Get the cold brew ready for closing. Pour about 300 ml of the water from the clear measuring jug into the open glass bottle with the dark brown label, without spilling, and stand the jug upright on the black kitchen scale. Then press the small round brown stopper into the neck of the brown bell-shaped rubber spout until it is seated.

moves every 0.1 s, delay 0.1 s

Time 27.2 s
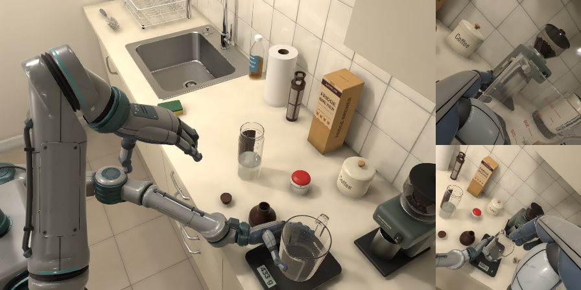C546 R476609350501600501591499541093t515490622i521603619m504605623r487605619l472601598e447628284 L553706357570505428428501430093t514513620i521385611m505387619r488388615l472395596e423700406

Lt501504498i500494495m500495496r500494496l500495496
Lt502513495i500487490m500487490r500489492l498486486
Lt499514491i500492494m499490492r500491494
Lt498512491i500498498m499493494r500492495
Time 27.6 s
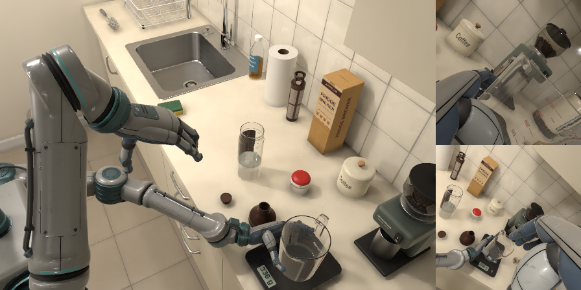C546 R476609350501600501591499541093t515490622i521603619m504605623r487605619l472601598e447628284 L553706357570505428428500430093t516525615i521374603m504376610r488378608l470382585e423700406

Lt499506494i500502502r500496497
hold
L500500501t502502498i500499500m500499499r500498498
L497498504
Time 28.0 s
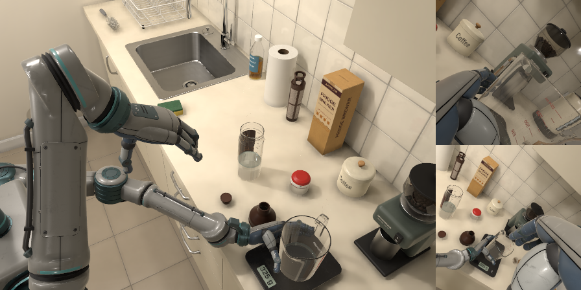C546 R476609350501600501591499541093t515490622i521603619m504605623r487605619l472601598e447628284 L553706357570505428428500430093t515531609i521376605m504374608r488374605l470380582e423700406

L493495507t500503498i500498498m500498498r500498498l500499498
L490490510i500498498
L488484512
L487475513
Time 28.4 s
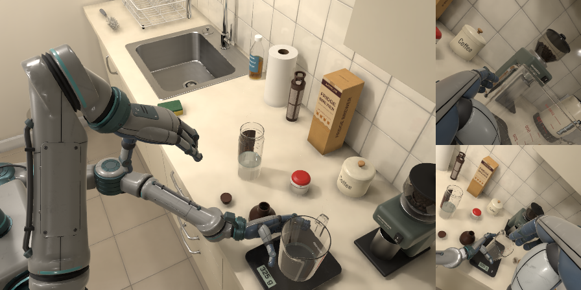C546 R476609350500600501591499541093t515490622i521603619m504605623r487605619l472601598e447628284 L548702361570505429428500430093t515534607i521373603m504372606r488372603l469379580e421697416

L486469514
L484465517
L480465520500500500500
L475469526500498500500e480478535
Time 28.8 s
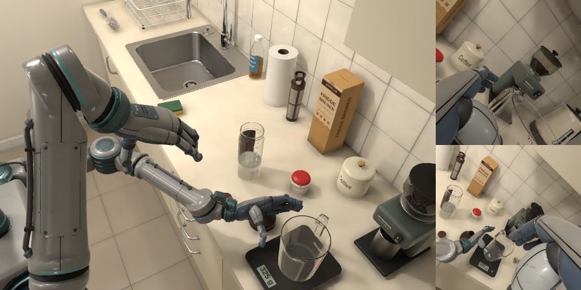C546 R476609350500600501591499541093t515490622i521603619m504605623r487605619l472601598e447628284 L541687369570506429429500430093t515534607i521373602m504372606r488372603l469378580e416686429

L470475531500496500500e475483537
L467483534500494500500
R500500501 L465491535501492501500
R501504503 L464494536501490501500
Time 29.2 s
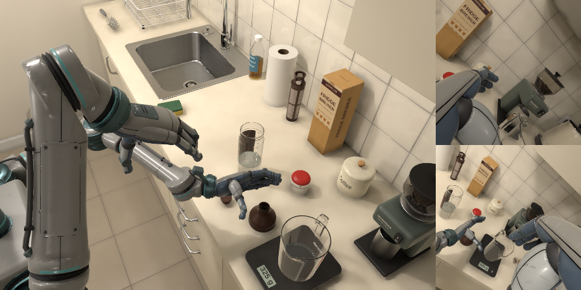C546 R476609350500600501591499541093t515490622i521603619m504605623r487605619l472601598e447628284 L527680384577507436436499423093t515534607i521373602m504372606r488372603l469378580e405678445

R503508506500499500500 L464495536501490501500
R506514510 L464496536501490501500e467492525
R508520514500499500500 L464497537501490501500e465493523
R510526520500498500500 L465496537501491501500e464492520
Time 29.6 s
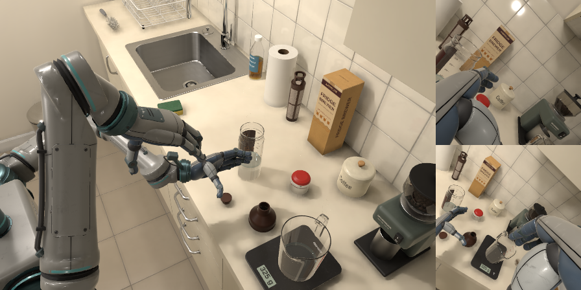C546 R478615355501600501591499542093t515490622i521603619m504605623r487605619l472601598e451631284 L511678401586509449449500414093t515534607i521373602m504372606r488372603l469378580e390674456

R511531524500497500500 L465496536501491501500e465494517
R513535527500497500500 L466496537501490501500e465497515
R515538529500497500500 L467497539500490501500
R515540530500497500500 L469498541500491501500
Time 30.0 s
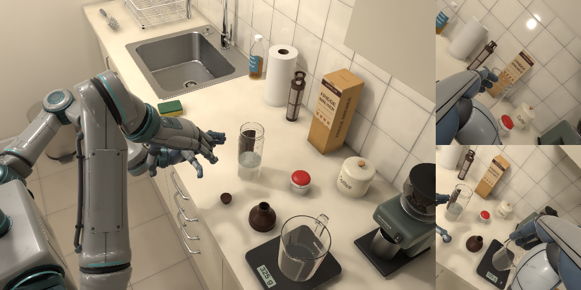C546 R484630366500600500589499546093t515490622i521603619m504605623r487605619l472601598e461637287 L496676418592510463462500407093t515534607i521373602m504372606r488372603l469378580e374672463

R514539529500497500500e520517509 L470499542501491501500
R514539529500497500500e520518511 L470498543501491501500
R514539529500497500500 L471499542500491501500
R515539529500497500500 L471499542500491501500
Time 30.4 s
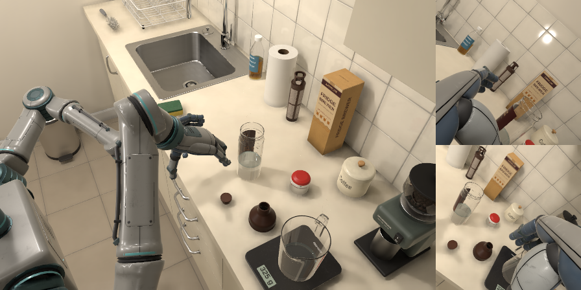C546 R491647379500600500586500550093t515490622i521603619m504605623r487605619l472602598e469644291 L483676437596512475475500403093t515534607i521373602m504372606r488372603l469378580e357673466

R515539529501497500500 L471499542500491501500
R514539529501497500500e514516514 L471499542500491501500
R514539530500497500500e514516517 L472499542500491500500
R514539530500497500500e512515517 L473500540501492500500
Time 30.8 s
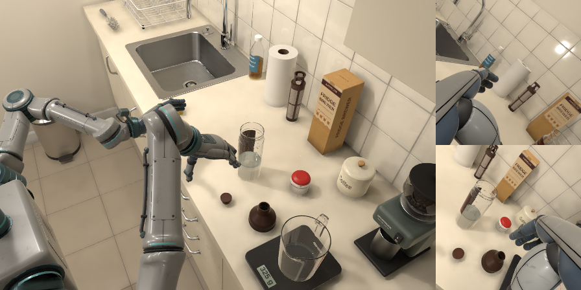C546 R497664392500600500584500554093t515490622i521603619m504605623r487605619l472602598e475651298 L470675456599513489489499401093t515534607i521373602m504372606r488372603l469378580e340676466

R514539529500497500500e510515516 L475500537501493501500
R513538525500497500500e509515515 L479499530500494501500
R512537521501498500500e508515512 L484499523500494501500
R509536517e507514509 L489500517
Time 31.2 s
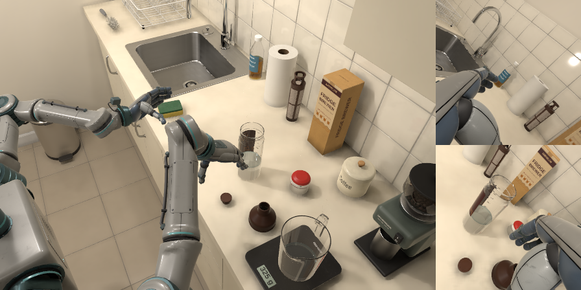C546 R503681404500600499582501558093t515490622i521603619m504605623r487605619l472602598e479657305 L461675470599514498498500400093t515534607i521373602m504372606r488372603l469378580e330679464

R506536513e506514506 L492500511500498500500
R504536510e505512504 L496500506
R504536509e505513504 L499499501500499500500
R504533508e505513504
